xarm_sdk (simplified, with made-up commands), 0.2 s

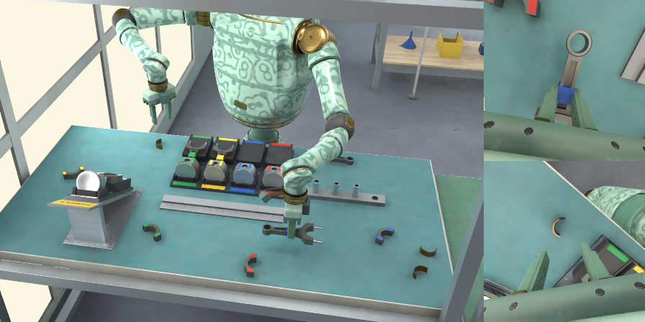R 359 -199 129, -1 1 -100, -98 18 1, 50. L 502 481 64, 1 0 -100, -85 -52 -1, 21. Base. Camera 1541 1127 1152, -64 -51 -57, -63 78 1
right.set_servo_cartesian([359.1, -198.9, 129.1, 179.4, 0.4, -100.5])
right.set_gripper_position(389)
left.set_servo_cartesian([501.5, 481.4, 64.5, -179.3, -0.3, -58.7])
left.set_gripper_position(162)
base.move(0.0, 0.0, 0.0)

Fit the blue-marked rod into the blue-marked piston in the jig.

right.set_servo_cartesian([358.9, -199.1, 129.1, 179.5, 0.4, -100.5])
left.set_servo_cartesian([500.8, 480.9, 93.3, -179.2, -0.4, -58.7])
left.set_gripper_position(1)
